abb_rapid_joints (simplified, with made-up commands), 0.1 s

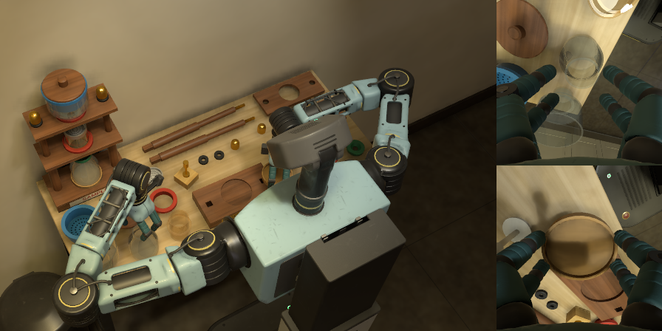R joints 83 49 -93 135 81 -87 -62, 322 -123 78, 0 0 -100, -84 54 0, 70, tips 19 -42 131, 19 44 131, -19 45 131, -19 -44 131. L joints 66 87 -63 138 91 -93 72, 324 292 132, -1 1 -100, -94 -35 1, 49, tips 19 33 131, 19 -32 131, -19 -32 131, -19 33 131. Torso joints 604. Camera -500 546 1671, 46 -32 -83, -50 -87 6
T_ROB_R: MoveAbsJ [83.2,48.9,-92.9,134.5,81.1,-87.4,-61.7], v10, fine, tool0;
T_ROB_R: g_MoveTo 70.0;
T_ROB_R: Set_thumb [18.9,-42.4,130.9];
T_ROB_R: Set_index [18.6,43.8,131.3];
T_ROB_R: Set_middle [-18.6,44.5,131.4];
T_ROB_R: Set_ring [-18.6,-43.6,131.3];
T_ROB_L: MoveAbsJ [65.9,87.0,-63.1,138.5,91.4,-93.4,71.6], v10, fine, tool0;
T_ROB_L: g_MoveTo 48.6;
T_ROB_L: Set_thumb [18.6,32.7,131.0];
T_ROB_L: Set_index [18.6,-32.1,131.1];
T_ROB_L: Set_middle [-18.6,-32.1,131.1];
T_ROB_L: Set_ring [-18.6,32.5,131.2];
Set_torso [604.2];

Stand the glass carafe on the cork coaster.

T_ROB_R: MoveAbsJ [82.8,33.9,-92.3,124.9,81.5,-87.8,-63.6], v600, fine, tool0;
T_ROB_R: g_MoveTo 54.9;
T_ROB_R: Set_thumb [18.1,-26.8,129.9];
T_ROB_R: Set_index [18.6,19.3,128.8];
T_ROB_R: Set_middle [-18.6,19.0,128.9];
T_ROB_R: Set_ring [-18.6,-19.5,129.3];
T_ROB_L: MoveAbsJ [65.8,87.1,-63.2,138.6,91.4,-93.0,71.3], v20, fine, tool0;
T_ROB_L: g_MoveTo 48.7;
T_ROB_L: Set_thumb [18.6,32.4,130.9];
T_ROB_L: Set_index [18.6,-32.6,131.5];
T_ROB_L: Set_middle [-18.6,-32.6,131.5];
T_ROB_L: Set_ring [-18.6,33.6,131.5];
